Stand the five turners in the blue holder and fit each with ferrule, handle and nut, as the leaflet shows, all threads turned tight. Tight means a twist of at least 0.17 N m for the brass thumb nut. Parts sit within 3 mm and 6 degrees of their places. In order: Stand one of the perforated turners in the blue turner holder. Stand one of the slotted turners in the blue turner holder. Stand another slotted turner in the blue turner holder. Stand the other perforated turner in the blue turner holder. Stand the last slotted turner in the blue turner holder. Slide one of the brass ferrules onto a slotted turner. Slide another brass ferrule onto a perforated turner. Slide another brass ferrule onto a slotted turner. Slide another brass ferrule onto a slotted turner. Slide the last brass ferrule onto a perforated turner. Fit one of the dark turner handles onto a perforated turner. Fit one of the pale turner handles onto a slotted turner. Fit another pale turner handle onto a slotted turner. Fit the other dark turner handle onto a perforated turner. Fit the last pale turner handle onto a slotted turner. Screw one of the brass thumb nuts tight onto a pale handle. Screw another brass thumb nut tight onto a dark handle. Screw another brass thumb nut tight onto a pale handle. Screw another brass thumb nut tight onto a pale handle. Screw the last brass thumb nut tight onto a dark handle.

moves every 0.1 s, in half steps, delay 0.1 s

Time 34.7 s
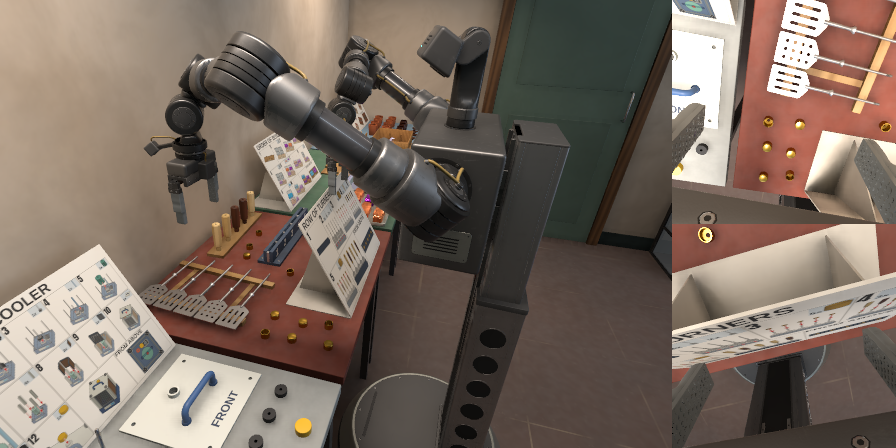C528 R510615529500600500533500594110e524531587 L428602459500600500533500594110e469522412

hold
R500496500 L500496500
R500484500e500486500 L500484500e500484500
R500470500e500470500 L500468500e500468500
R500456500e500456500 L502454500e500456500
R502446500e504448500 L502446500e502452502
R502444500e504448500 L500444500e502450502
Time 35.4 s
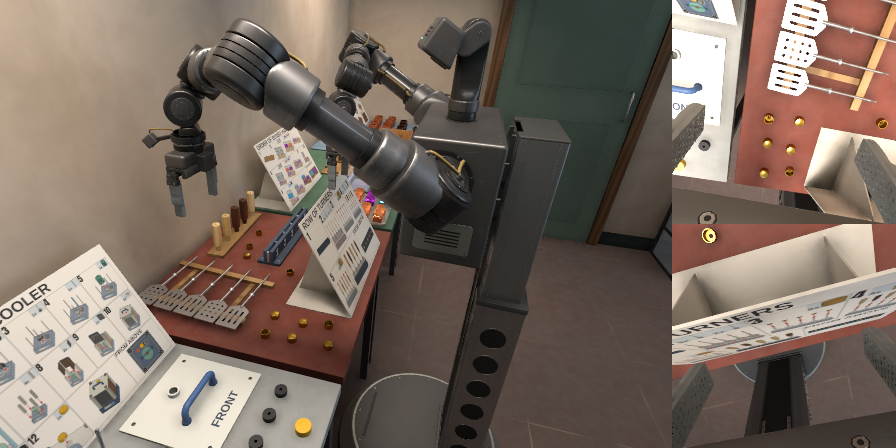C528 R510610530500600500533500594110e524525587 L428597459500600500533500594110e469517412

R500452500e502454500 L500452500e500454500
R500458500e498458500 L500458500e500456500
R498454500e500454500 L500456500e500454500
R500452500e500452500 L500452500e500454500
R502454500e500454500 L502454500e500454500
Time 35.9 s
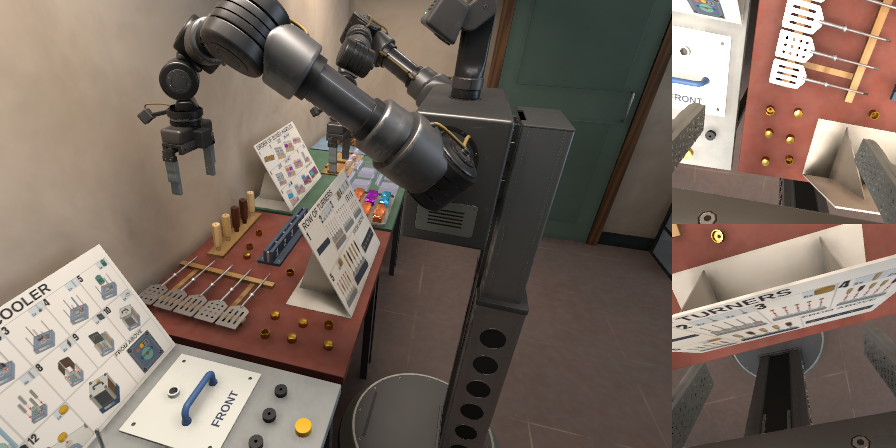C528 R510597529500600500533500594110e525513588 L428584459500600500533500594110e470505412

R502456500e500456500 L500456500e500456500
R500458500e500458500 L500458500e500456500
R500462500e498460500 L500462500e498460498
R500472500e494468498 L500472500e496466498
L500486500
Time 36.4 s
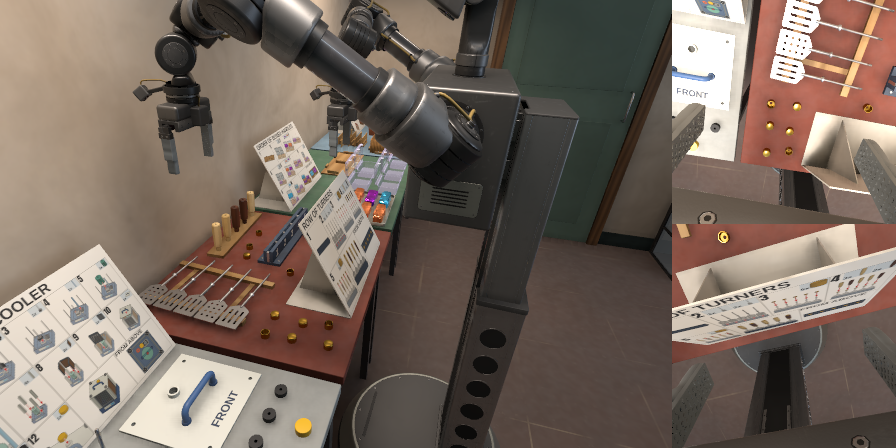C528 R510586530500600500533500594110e525502588 L428573459500600500533500594110e470493412

hold
R500500500
hold
hold
hold
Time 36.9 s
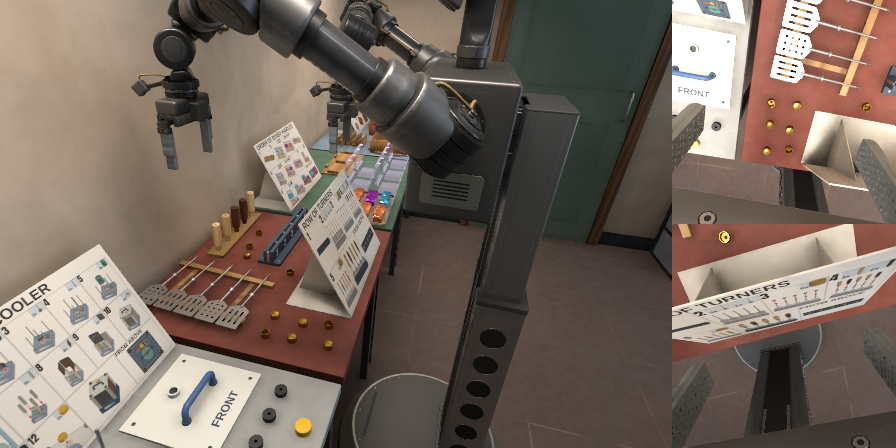C528 R510584530500600500533500594110e524500587 L428571459500600500533500594110e469491412

B500500502
B500500507
B500500515
B500500524
R500498496 L500500496 B500500533
L500500494 B500500541
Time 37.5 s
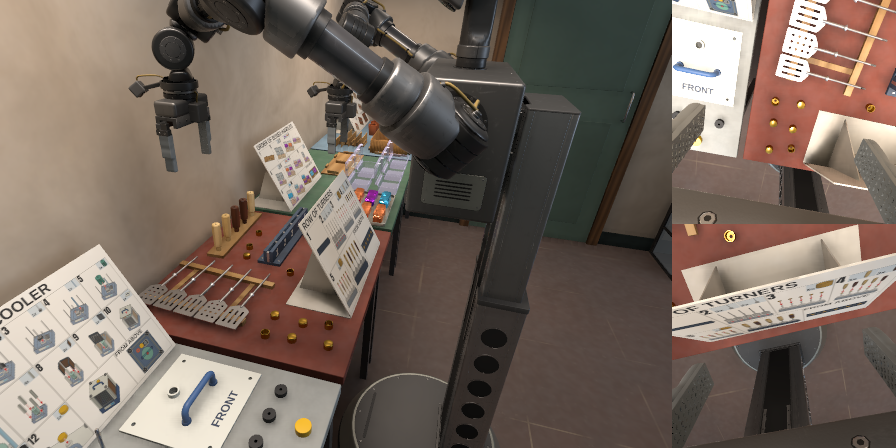C528 R508584527500600500530500596110e520500585 L429571453500600500530500595110e471491408

B500500549
R500500498 B500500556
L502498498 B500500562
B500500566
B500500572
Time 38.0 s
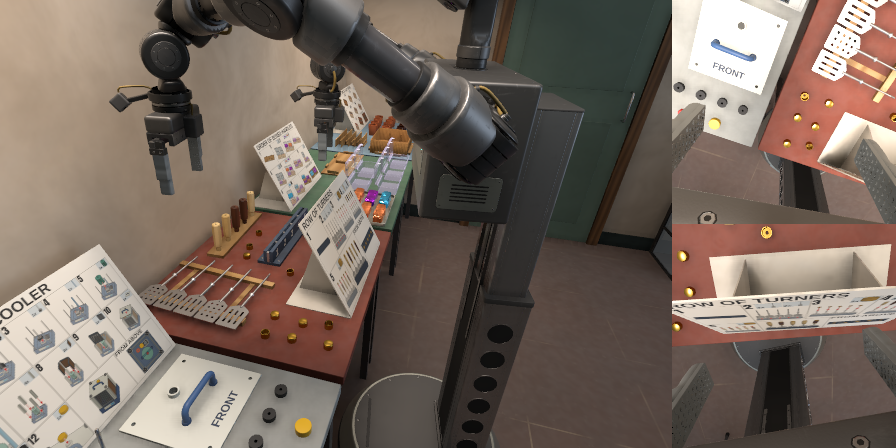C528 R499584512500600500512500599110e500500571 L434571425500600500512500599110e484491388

L500500498 B500500578
R500498498 B500500583
B500500584
L503500499 B500500587
B500500589
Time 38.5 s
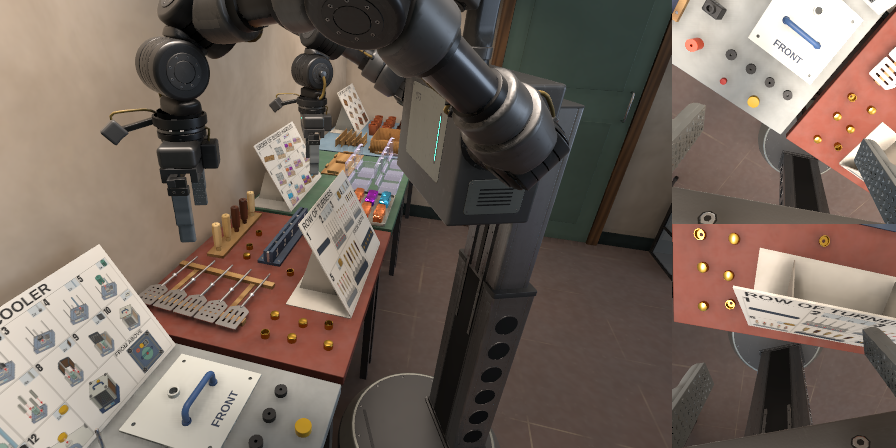C528 R491584486500600500485500599110e476500544 L452571385500600500485500599110e511491363

B500500589
L502498501 B500500589
B500500587
B500500586
B500500582
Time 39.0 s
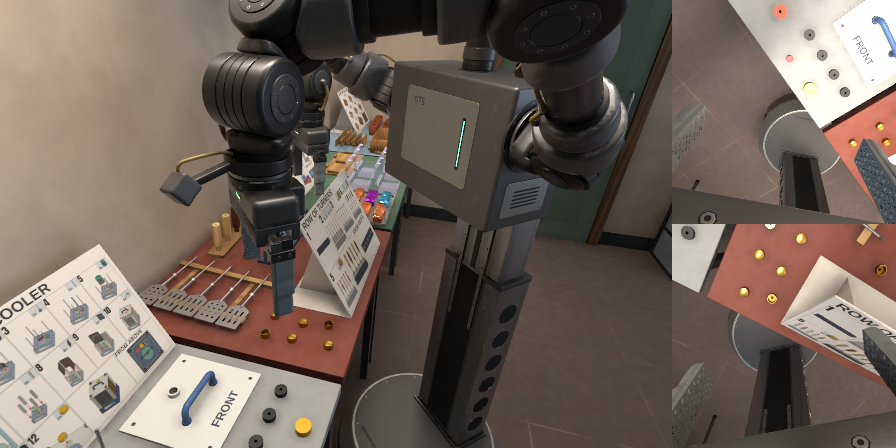C528 R490584456500600500455500589110e458500506 L485571347500600500455500589110e548491345

R501500501 B500500578
B500500575
B500500569
B500500563
B500500558
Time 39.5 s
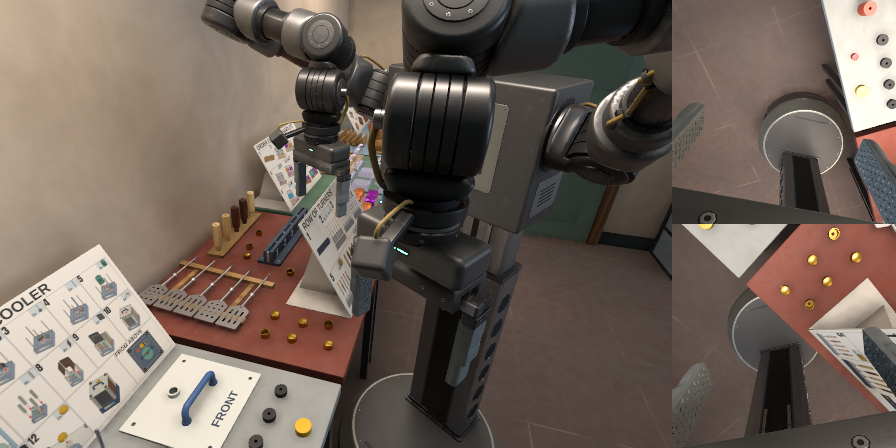C528 R498584430500600500432500574110e453500470 L522571325500600500432500574110e583491339

L498498504 B500500550
B500500543
R499500503 L496500502 B500500535
B500500528
L498500501 B500500519
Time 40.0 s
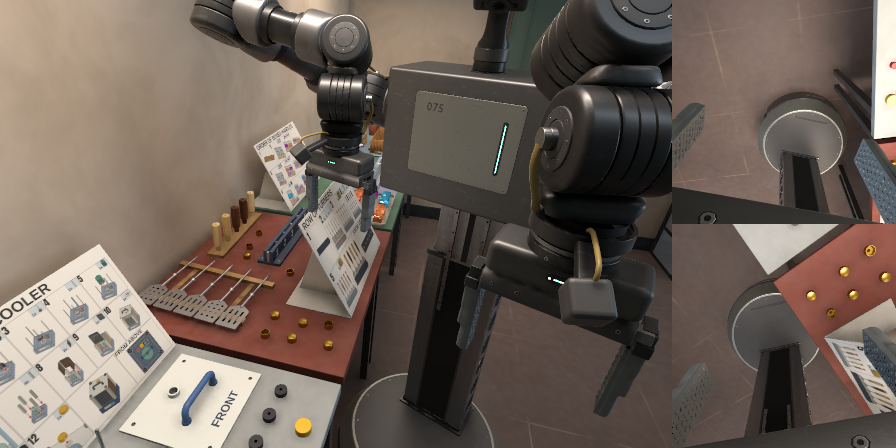C528 R506584416500600500421500561110e455500447 L548571316500600500421500561110e605491341

R498500501 B500500511
L496498501
R497500503
hold
hold
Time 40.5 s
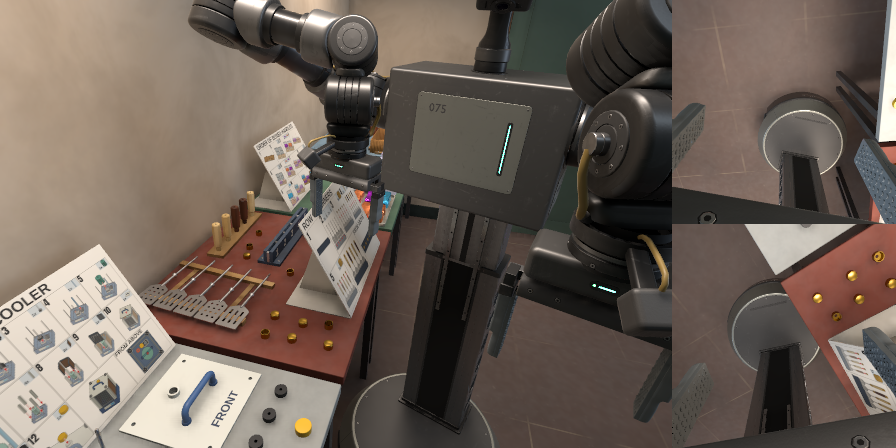C528 R508584413500600500418500558110e456500443 L553571315500600500418500558110e610491342

hold
hold
hold
R500500500499504498500
R499502498499510496500
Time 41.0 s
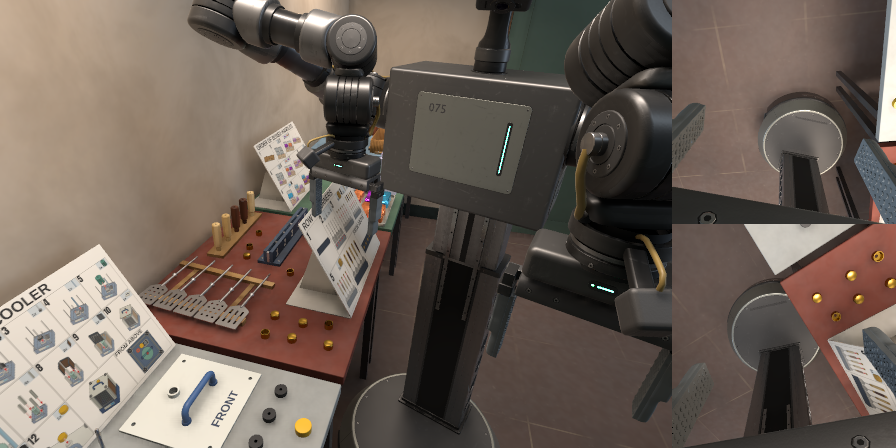C528 R508584413500600500418500558110e456500443 L553571315500600500418500558110e609491342

R499504496498518494500
R496504495498524490500
R495504493498532488500
R495506491497540486500
R492508490498548484500
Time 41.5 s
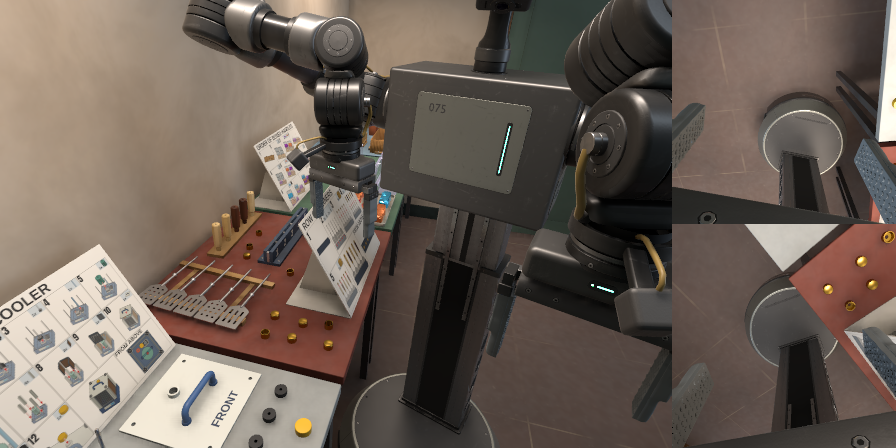C528 R507585412506600498430506571110e452503446 L553571315500600500418500558110e609491342

R489510489499556479500
R485510489500562477500e455548540
R482510487502570476500e454554543
R476512488503576473500
R472514487504582471500
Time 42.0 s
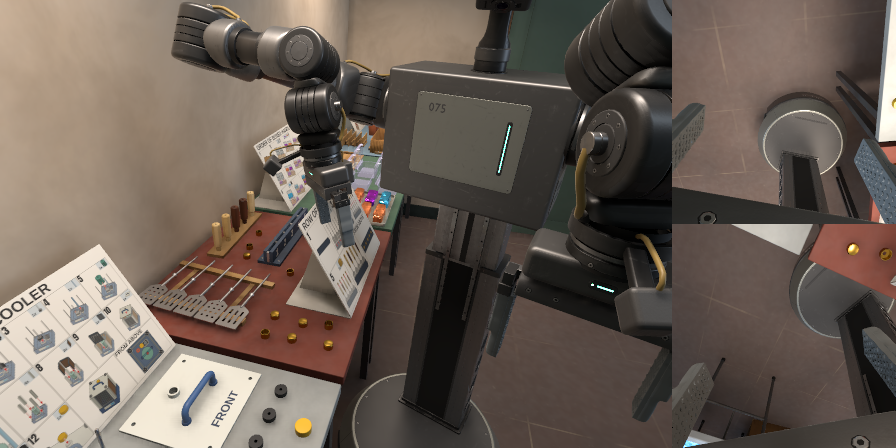C528 R504587409521597491475515596110e442513454 L553571315500600500418500558110e609491342

R463514488507588467500
R459516492511592466500
R449518496514598465500
R441522497516602462500e468566587
R432524502517604459500
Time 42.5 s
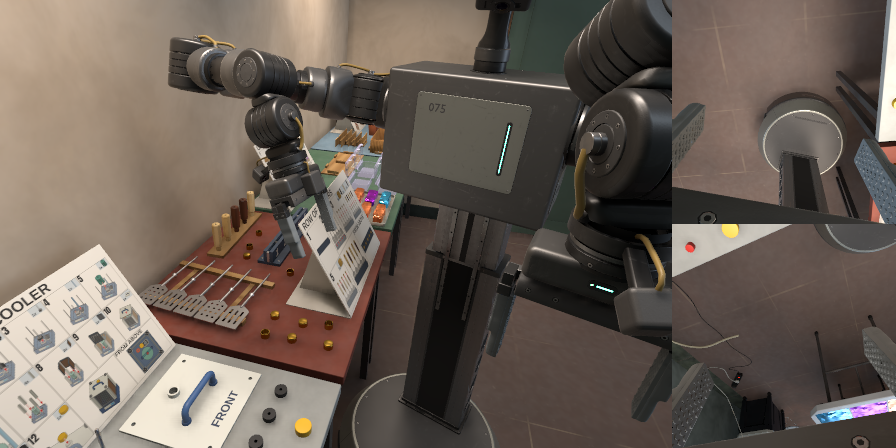C528 R495591407535591475554503584110e432527472 L553571315500600500418500558110e609491342

R424528509520610456500
R419528518522610456500
R411532525524612455500
R406534535522612456500
R402538546521612454500
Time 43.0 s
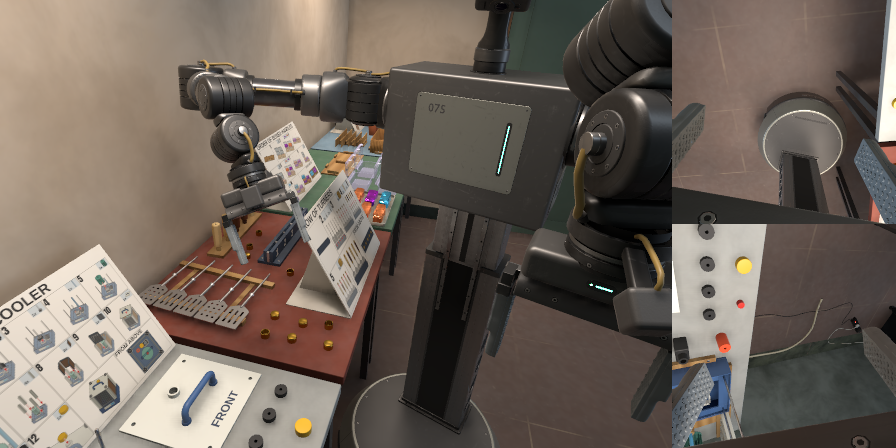C528 R475598409535583457593463504110e428541497 L553571315500600500418500558110e609491342

R399538555519612454500
R397536567519614454500
R397534577518614457500
R398532587514610458500
R401528595513606461500
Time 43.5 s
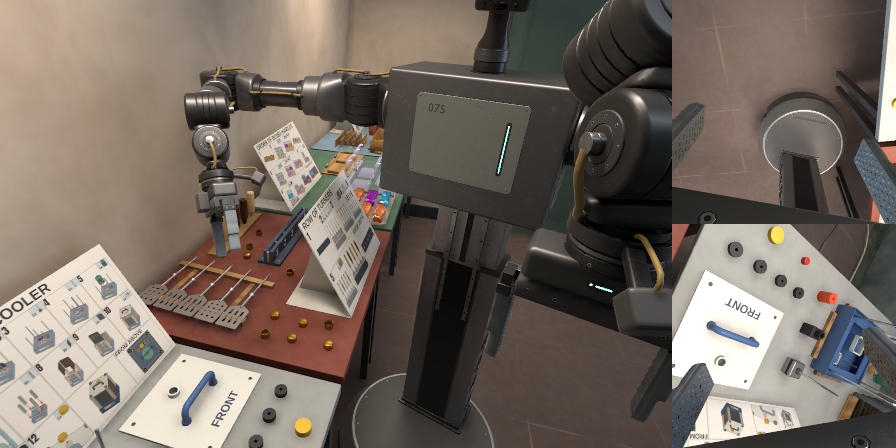C528 R449608424517581444532442425110e433547524 L553571315500600500418500558110e609491342

R406524602510604464500
R410518607507602467500
R417512610505598473500e547474574 Le502500499
R423508612502594476500
R432502609501586480500
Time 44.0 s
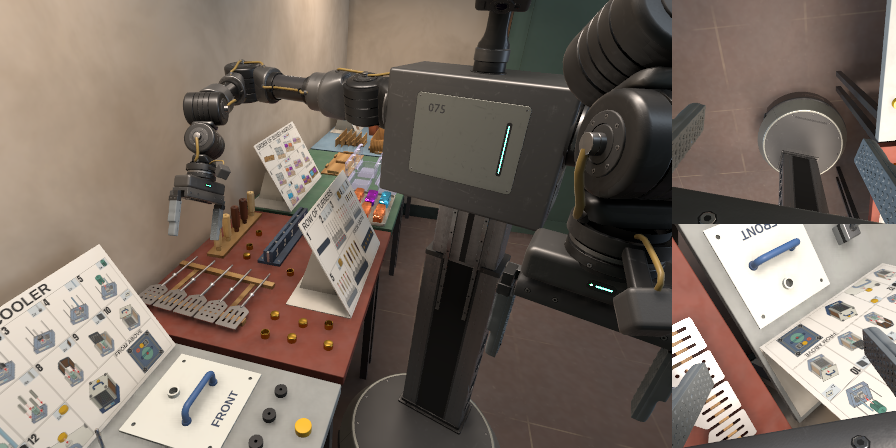C528 R425613450491584446444451433110e444544547 L553571315500600500418500558110e609491342

R436494608498582484500
R443490605498576488500e542464544
R451488597496568491500e540458538
R458486588495560493500e538458533
R464484580494554496500e533468526
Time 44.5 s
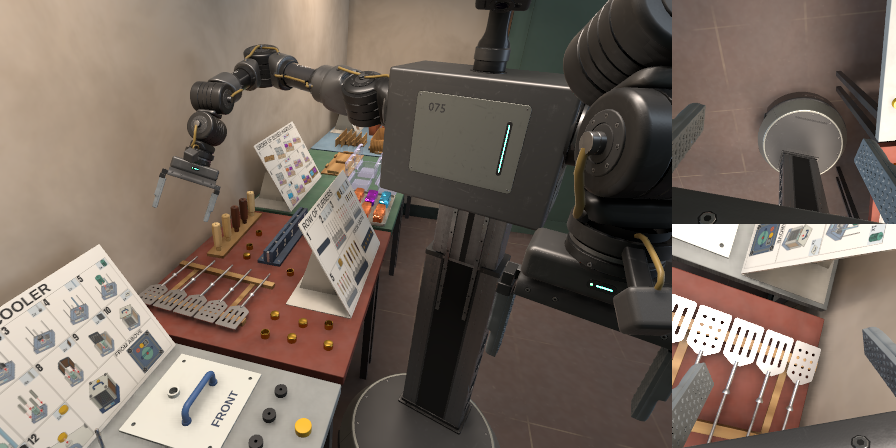C528 R410612477469586459409461487110e455534559 L553571315500600500418500558110e609491342

R471482571495546498500e529472521
R476482560496540500500e526474518
R482486548496532500500e519480512
R486488537497524499500e517482511
R490490525498516501500e510486505
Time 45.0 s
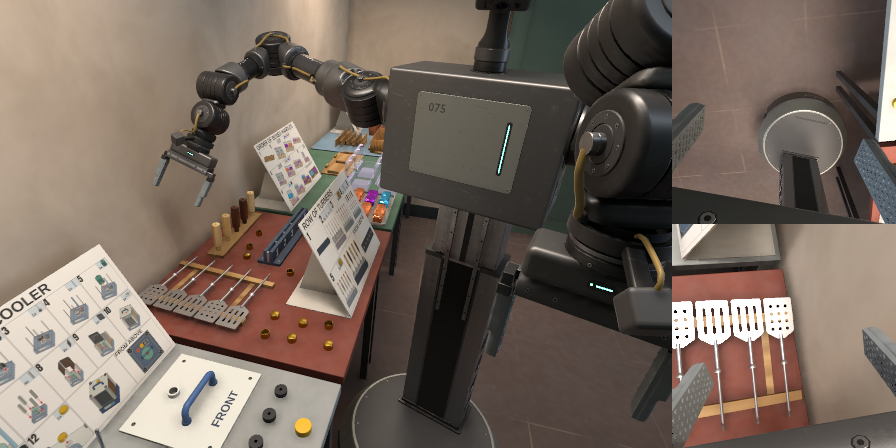C528 R403608494457585469410464526110e463527565 L553571315500600500418500558110e609491342

R495496515
R500498504500502500500
hold
hold
hold
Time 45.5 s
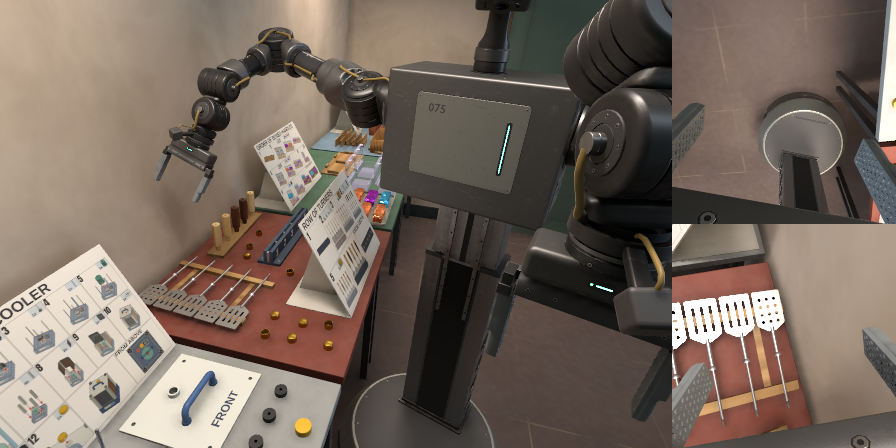C528 R401607497455585472412464532110e464525565 L553571315500600500418500558110e609491342

hold
R494528500498500501460
R487560500498500501460
R479598501496498501460
R474620504493498503460
R472634504493498503460
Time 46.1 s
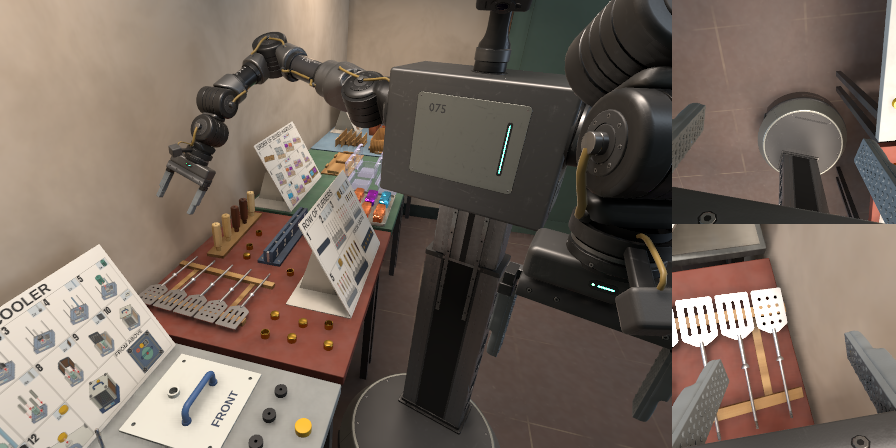C528 R398621497455584470412465532079e461529563 L553571315500600500418500558110e609491342

R472634506493496505460
R474634504491496505460
R474634504491496505500
R474630504491498504500
R474624504493498503500
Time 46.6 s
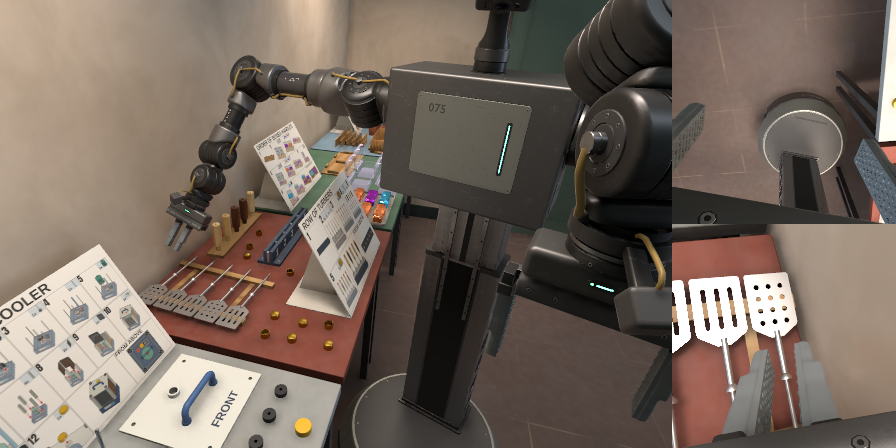C528 R391655498453580463412464533017e448544551 L553571315500600500418500558110e609491342

R480602503495498504500
R485576501
R494538502
R500514500500500500500
hold
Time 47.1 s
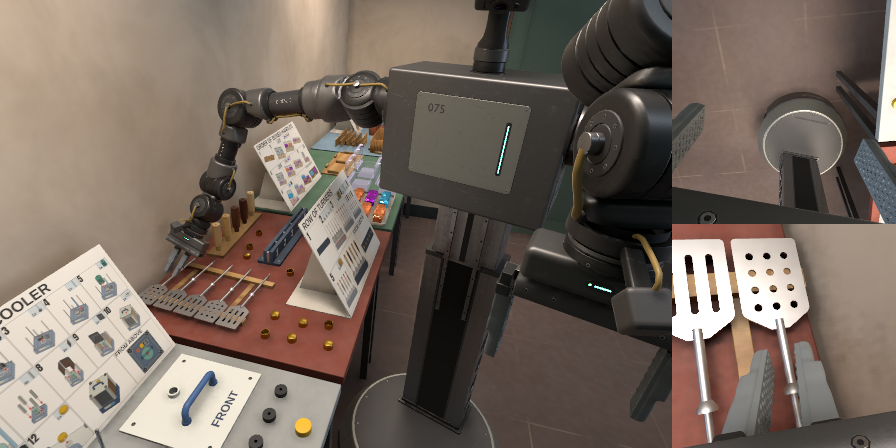C528 R387675499453578459413464533017e441561538 L553571315500600500418500558110e609491342

hold
hold
R494512500
R489524498
R486532497
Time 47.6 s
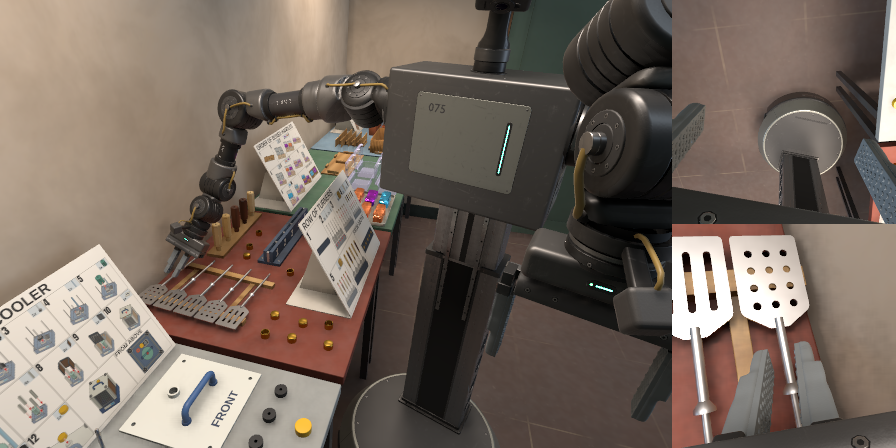C528 R386676499453578460413464533017e441562537 L553571315500600500418500558110e609491342

R487530494
R492520496500502500500
hold
hold
R501498502500500500483
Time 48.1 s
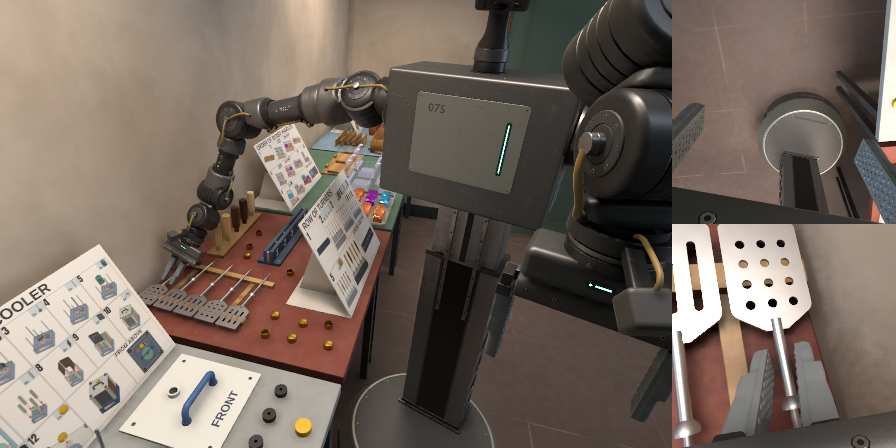C528 R384681498452578460413464533017e440568533 L553571315500600500418500558110e609491342

hold
R500500500
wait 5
R501500497
hold
hold
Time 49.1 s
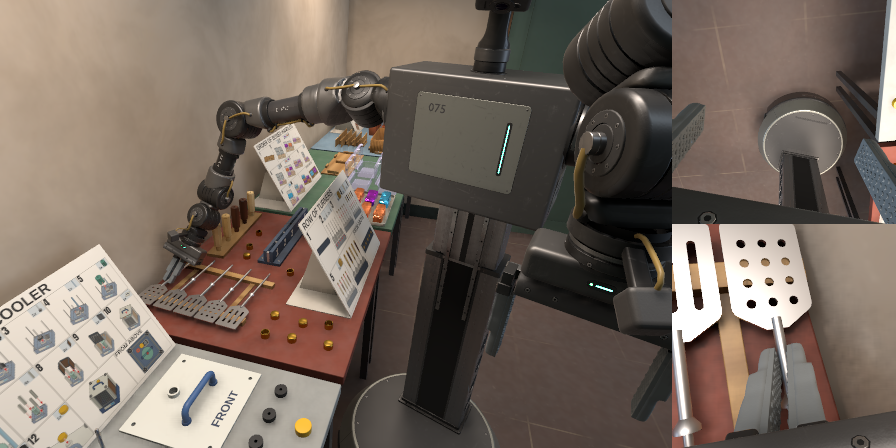C528 R384681498452578460413464534007e440568533 L553571315500600500418500558110e609491342

hold
R500476500
R505452502499502498500
R532436516494512485500
R568436532490522467500
R596440550489532453500
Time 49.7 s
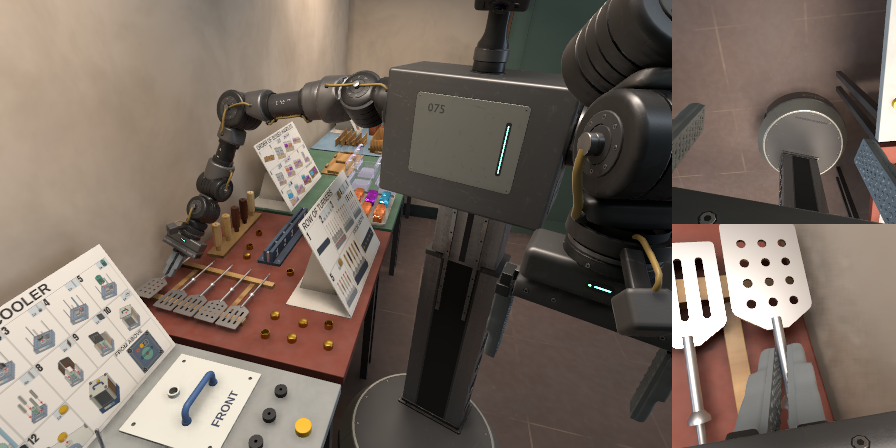C528 R386674499454580460413468537007e441560539 L553571315500600500418500558110e609491342

R611444561488538447500
R618450569493540441500e547424568
R616454576497540441500e551432562
R609454581500538442500
R607452592504536443500
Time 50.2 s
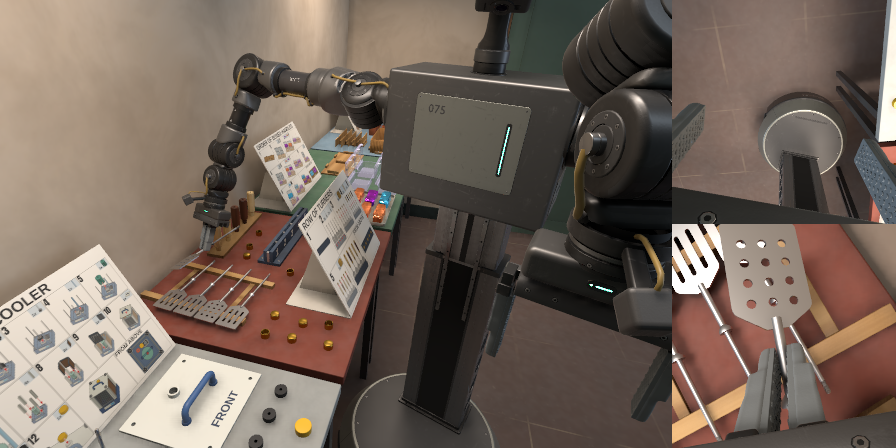C528 R413660514481592465424509564007e451541555 L553571315500600500418500558110e609492342

R601452597509530445500
R594452603513526448500
R588454608515522449500
R583454612518522451500
R580454615522520451500
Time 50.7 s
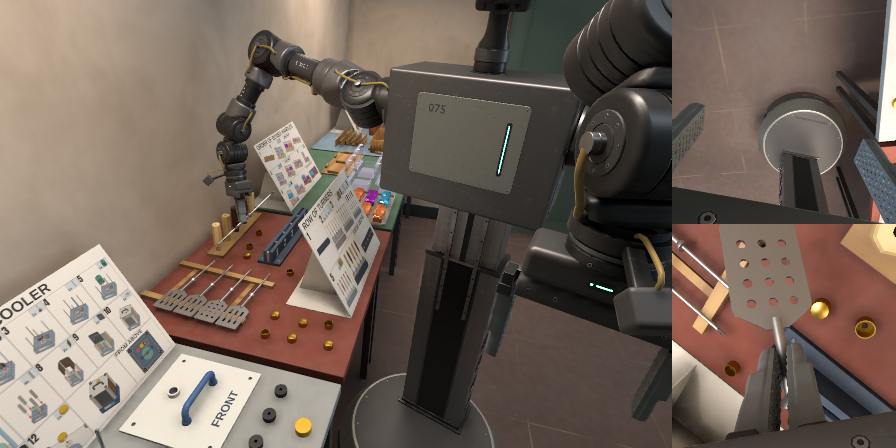C528 R438648538516595473453531582007e460527562 L553571315500600500418500558110e609491342

R579456618525518452500
R579464620527516452500
R581472624528514451500
R578484622530512450500
R579496624535510451500
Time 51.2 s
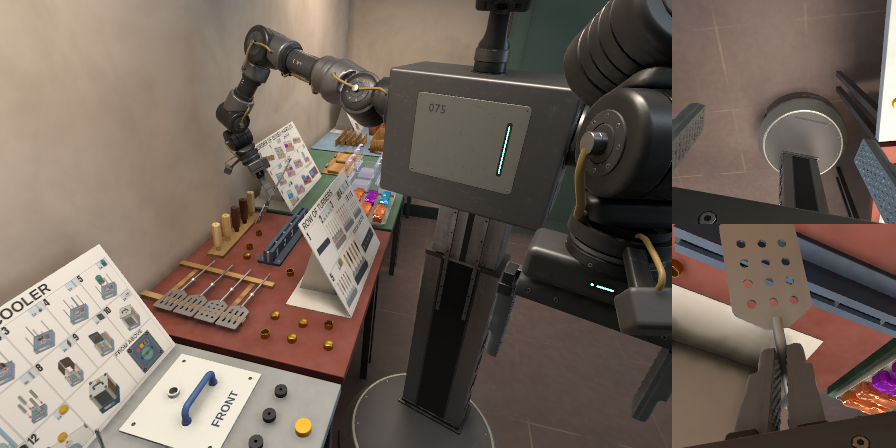C528 R458639567551585487479527594007e457525558 L553571315500600500418500558110e609491342

R576510621536508452500
R572518616536506454500
R559520595531504463500
R543518569524500472500
R525510538
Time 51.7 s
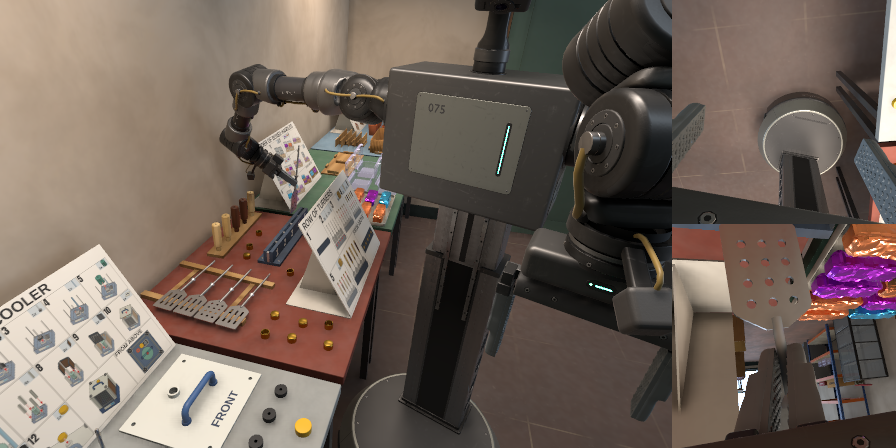C528 R475641595580560503493505600007e447551550 L553571315500600500418500558110e609491342

hold
R503498503502500499500
hold
hold
hold
